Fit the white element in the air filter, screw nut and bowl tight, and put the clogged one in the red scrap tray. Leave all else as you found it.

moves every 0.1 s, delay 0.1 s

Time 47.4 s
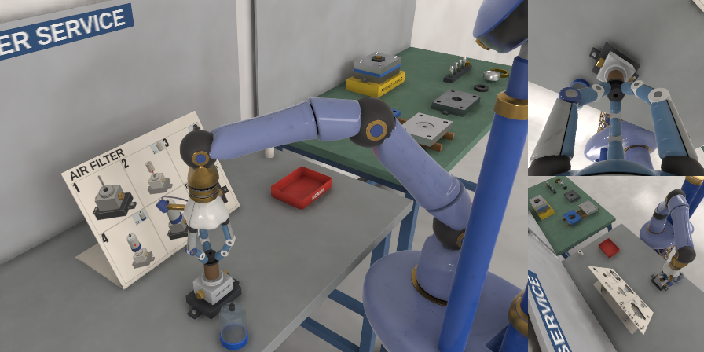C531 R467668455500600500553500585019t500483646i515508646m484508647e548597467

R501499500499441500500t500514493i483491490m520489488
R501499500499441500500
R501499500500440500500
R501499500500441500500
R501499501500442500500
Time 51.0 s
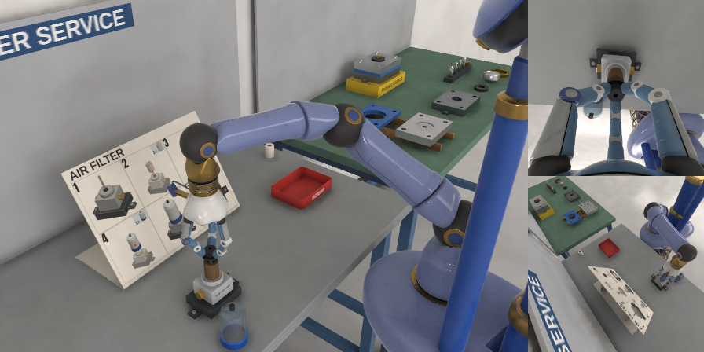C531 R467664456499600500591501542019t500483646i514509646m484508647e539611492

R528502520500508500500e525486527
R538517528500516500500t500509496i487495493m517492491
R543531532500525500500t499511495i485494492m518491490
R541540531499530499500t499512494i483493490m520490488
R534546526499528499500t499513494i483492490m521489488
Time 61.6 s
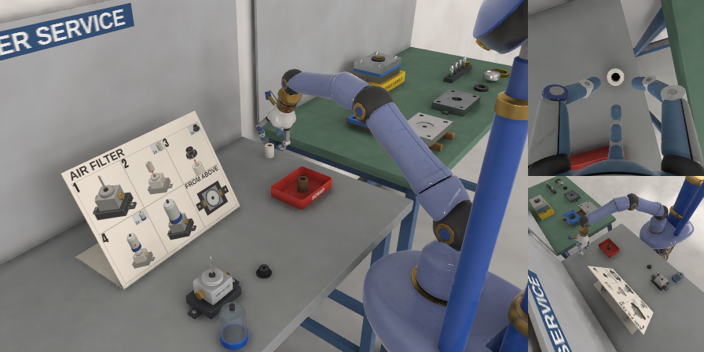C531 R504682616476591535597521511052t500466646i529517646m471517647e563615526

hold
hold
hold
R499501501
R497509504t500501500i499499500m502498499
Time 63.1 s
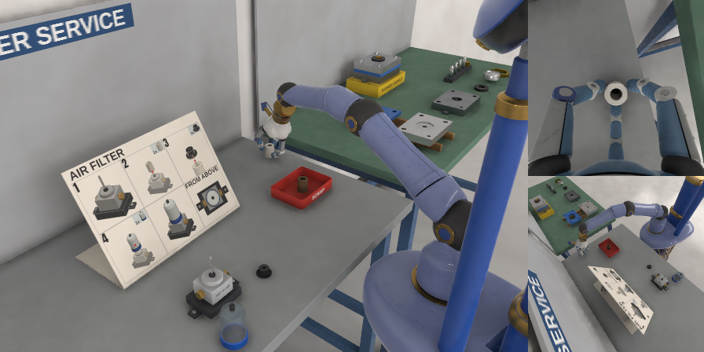C531 R501693621476591535597521511033t500475647i522513647m479512647e559625531

Rt500501500i499499500m501499500
Rt500506497i493496496m507496496
R500500500500499500500t500511495i487492493m514492493
Rt500514494i483490491m517490491
Rt500513494
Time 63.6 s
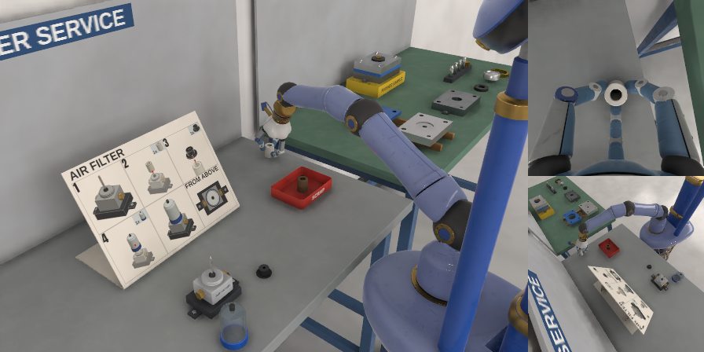C531 R501693621476591535597521512028t500478647i519511646m481510646e560625531

R500498499
R501491489i485491493m516492492
R501483476
R502478459500498500500
R503479448499495499500
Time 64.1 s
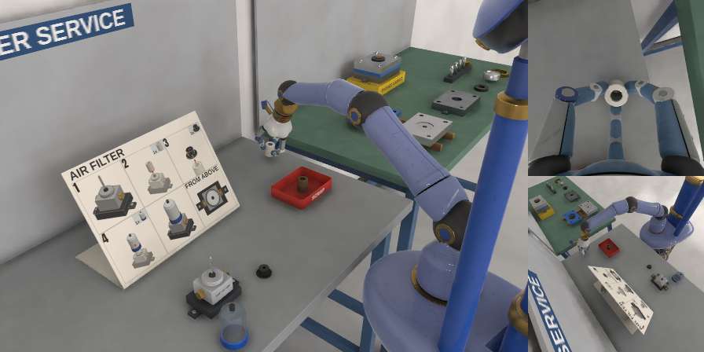C531 R501688614475590535597522512027t500479646i519512646m482511646e560618527

R503480440498491498500
R501481438498489498500
R499483437498488497500
R499484437498488497500
R497485438498487498500
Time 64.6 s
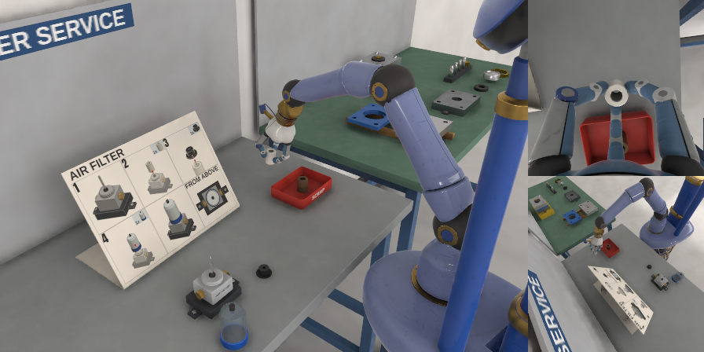C531 R501679583472591530594519528027t500479646i519512646m482511646e568595508

R496485438497487498500t500511495i486489492m516491491
R495485438497487498500
R493486438498487499500
R491487437498487499500
R489489438498488499500
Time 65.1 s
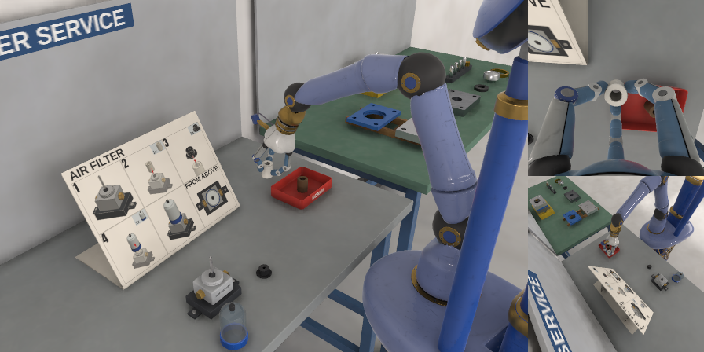C531 R498672550468592521585519548027t500478646i519511646m482510646e577584491

R488490438499488499500
R487489438499487500500
R486489439499487500500
R485489439499488500500
R483489439499488500500
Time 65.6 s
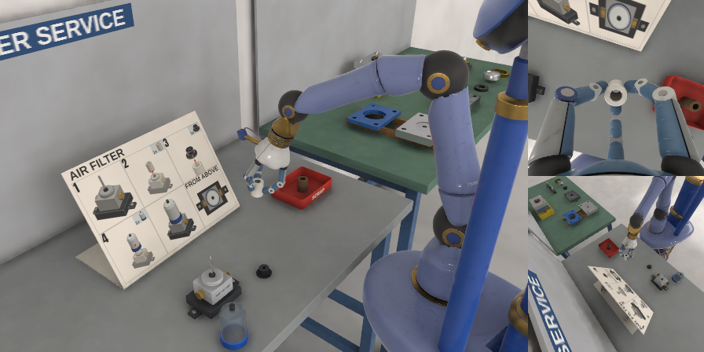C531 R491666518465593513573518566027t500478646i519511646m482510646e583579480

R483489439499487501500
R481490441499487501500
R480490441499488501500
R478492441499488501500
R478493442500488502500
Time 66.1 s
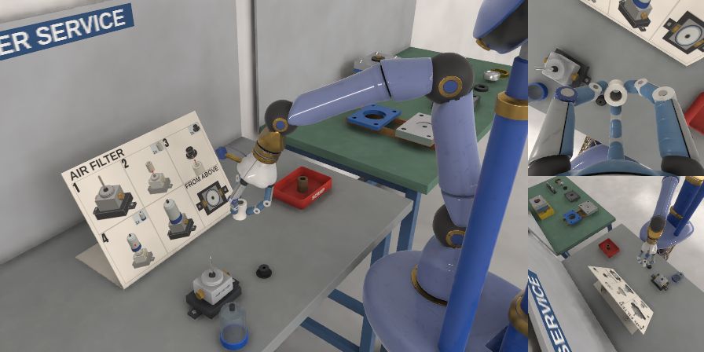C531 R481661486462592505556520580027t500478646i519511646m482510646e584579474

R479494446500487502500
R480495451500488503500
R482497459499490503500
R484499468499492502500
R489500479
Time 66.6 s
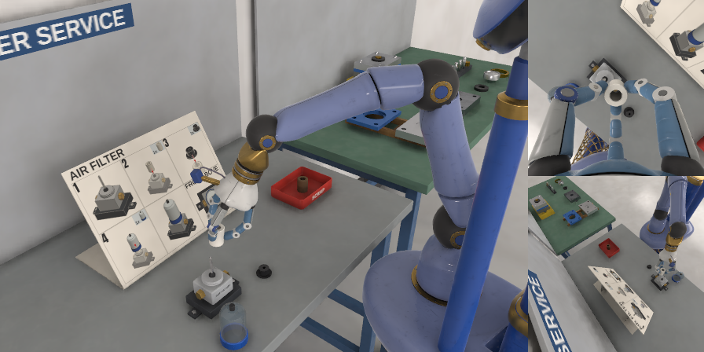C531 R471658460458591497539521590027t500478646i519511646m482510646e576581472

R494502488
R498501493
R499501497t500512495i486491493m514491493
hold
hold
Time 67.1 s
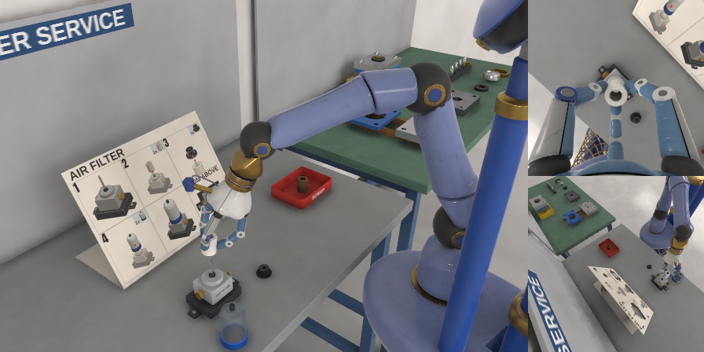C531 R468659455458591496536521591027t500478646i519511646m482510646e573582471

hold
R500503500500499499500
R500509499500499497500
R498519499500500495500
R497527500500500495500e481508505
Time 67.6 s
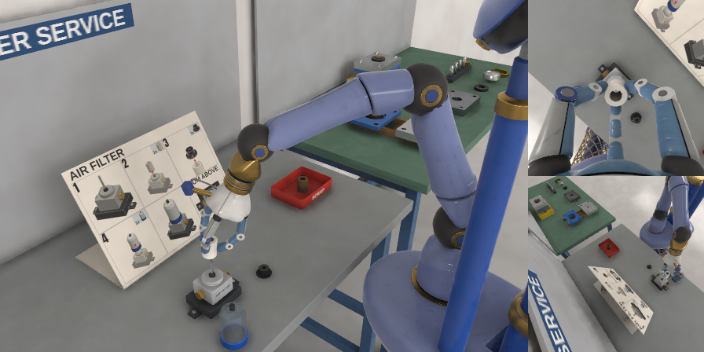C531 R468661455460591495536521591027t500478646i519511646m482510646e571583471

R497530501500500495500e481509506
R499528501500500496500
R500521500
R500514500500500499500
R500507500
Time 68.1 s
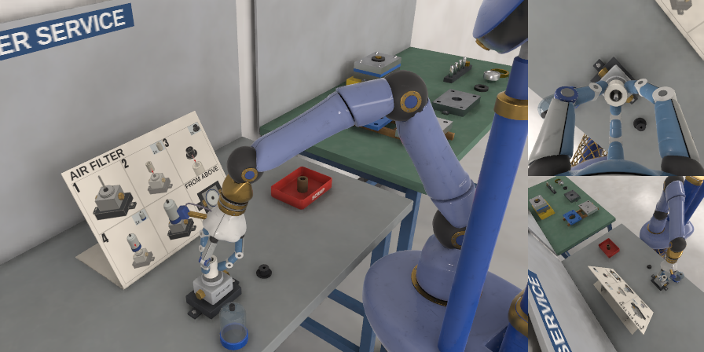C531 R467675455467594495538518591027t500478646i519511646m482510646e563587473

hold
Ri487490493m515492492
hold
Rt500509496i490492495m512494494
R499501500t500503499i496497499m504498499
Rt500499500i500501500m499500500
R499500499t500499500i501501500m499500500
R499498499t500498500i502501500m499501500
R499490500t500498500i502501500m498501500
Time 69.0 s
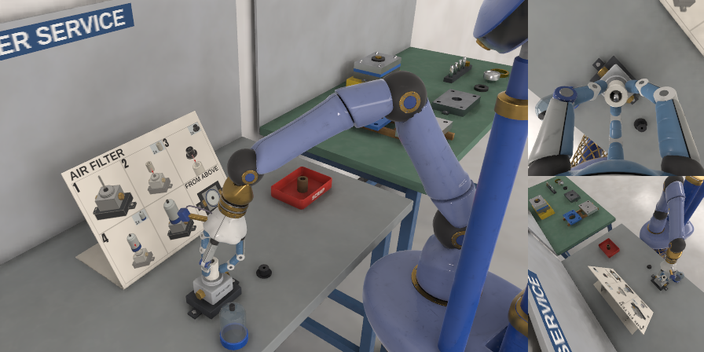C531 R468676455467594495538518591031t500477646i520513646m480511646e563587473

R500481500t500498500
R500473501
R501468502501497500500t500499500m498501500
R504471505507480498500t500499500
R509478508513461496500t500499500i501500500
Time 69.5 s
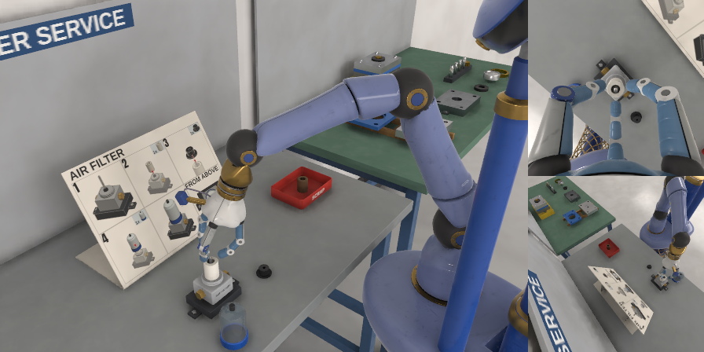C531 R468664455467594495533516593035t500474646i522513646m478512646e566585473

R516489513515451495500t500499500
R523498517515449495500m499501500
R530509521514448495500
R533517523512448495500
R533524524511448495500
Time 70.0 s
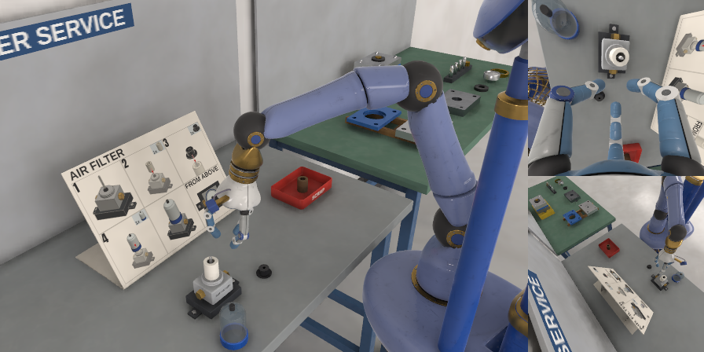C531 R479662463479598497449492586037t500473646i523513646m477513646e571583477

R530529522510448495500
R524532518509447494500
R519532515508447494500
R514530512507447494500e490508519
R511528508506447494500
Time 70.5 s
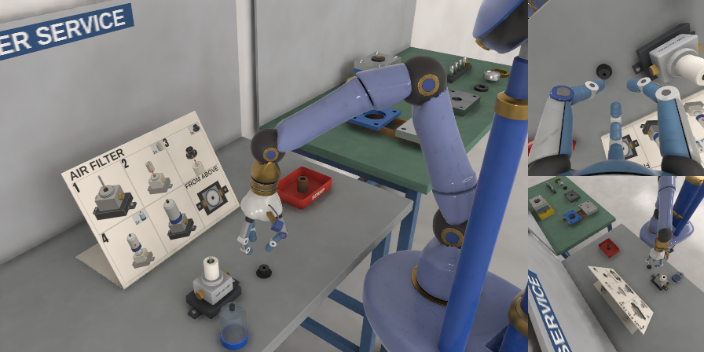C531 R493678473490600498401490507038t500473646i523513646m476513646e574582482

R507524505504447493500
R504519501503450493500
R502512500502468496500
R501507500
R501503500
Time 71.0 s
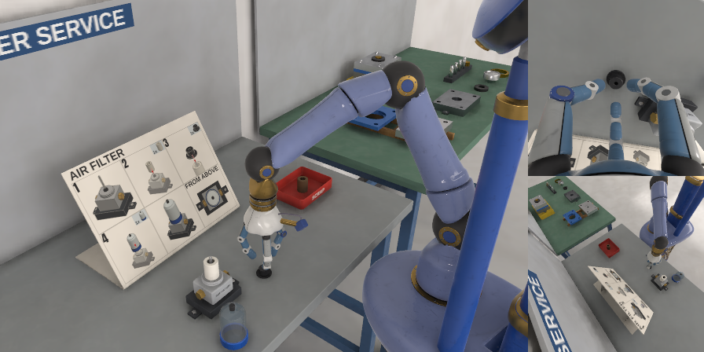C531 R496688475500600501424501435038t500473646i523513646m476513646e567588491

R500503500500500500500
hold
hold
hold
R500509500
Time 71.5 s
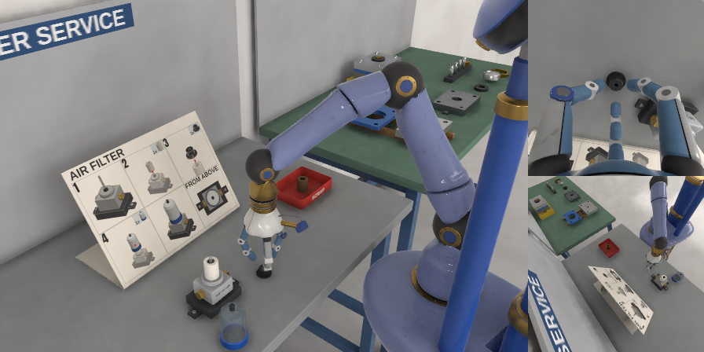C531 R496689475500600501424501435038t500473646i523513646m476513646e567588491

R499518500t500504499i495497499m505497499
R499518500t500502500i499499500m501500500
R500512500t500504501i497498501m503498501
R501506500t500503501i497498501m503499501
Rt500504500
